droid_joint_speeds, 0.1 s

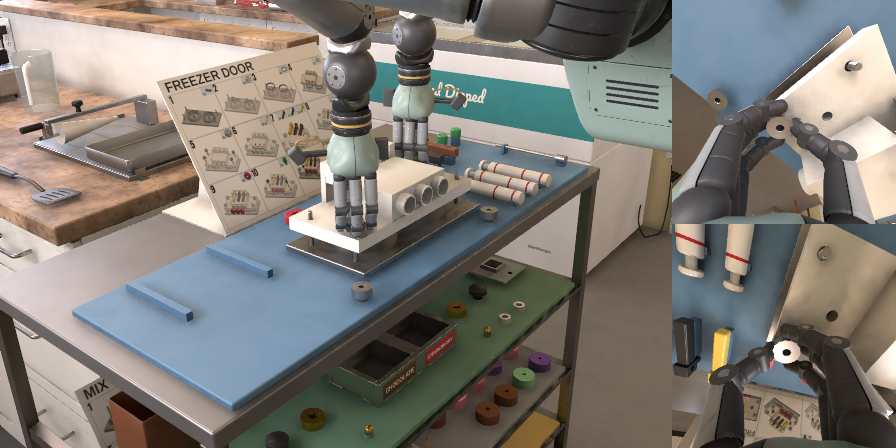R joints 102 26 -120 96 -64 9 45, 543 -154 93, 0 0 -100, -40 92 0, 17, tips 0 -15 144, 23 5 144, 0 19 148, -23 5 144. L joints 103 31 -118 116 -65 0 -52, 449 136 94, 0 -1 -100, 71 -70 1, 16, tips 0 13 143, 23 -5 144, 0 -21 149, -23 -5 144. Torso joints 850. Base. Camera -231 931 566, 61 -67 -42, -75 -66 -4

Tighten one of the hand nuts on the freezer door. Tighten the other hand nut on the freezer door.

[-0.05, 0.01, 0.08, -0.02, -0.07, -0.02, 0.40, 0.99, 0.000, 0.000, 0.000, 0.000, 0.000, 0.000, 0.000, 0.000, 0.000, 0.000, 0.000, 0.000, 0.02, -0.02, -0.02, -0.03, 0.02, 0.06, -0.45, 0.99, 0.000, 0.010, 0.001, 0.000, 0.000, 0.000, 0.000, 0.000, 0.000, 0.000, 0.000, 0.000, 0.000, 0.000, 0.000, 0.00]
